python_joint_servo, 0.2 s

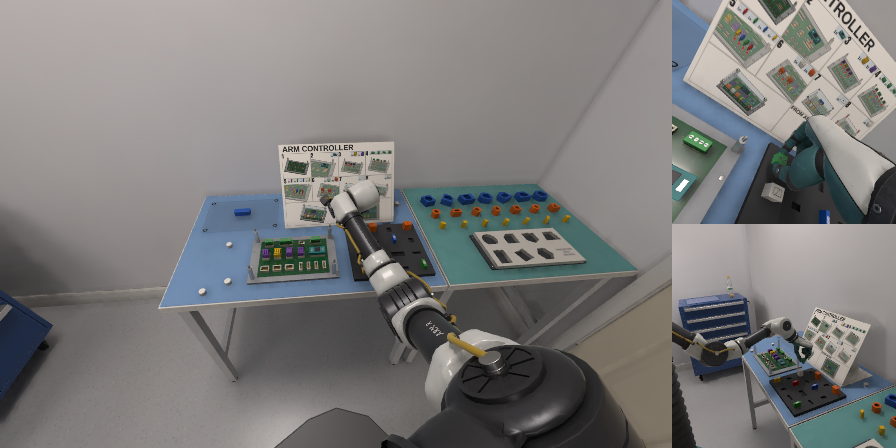R joints 35 26 67 8 -65 23, 590 -496 81, 1 -1 -100, 86 -52 1, 3, tips 15 33 124, 16 58 125, 7 45 63, -10 42 56, -22 42 51. Torso joints 321. Base. Head -36 40. Camera 87 -55 687, 58 -45 -68, -59 -81 3
arm.servo_j([0.609, 0.455, 1.170, 0.141, -1.142, 0.399])
arm.gripper.move(0.003)
arm.move_thumb(0.015, 0.033, 0.124)
arm.move_index(0.016, 0.058, 0.125)
arm.move_middle(0.007, 0.045, 0.063)
arm.move_ring(-0.010, 0.042, 0.056)
arm.move_little(-0.022, 0.042, 0.051)
torso.move(0.321)
base.move(0.000, 0.000, 0.000)
head.move(-0.627, 0.697)

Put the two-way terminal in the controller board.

arm.servo_j([0.526, 0.399, 1.316, 0.063, -1.194, 0.484])
arm.gripper.move(0.000)
arm.move_thumb(0.018, 0.058, 0.114)
arm.move_index(0.021, 0.034, 0.114)
arm.move_middle(0.007, 0.044, 0.064)
arm.move_ring(-0.011, 0.042, 0.057)
arm.move_little(-0.021, 0.041, 0.051)
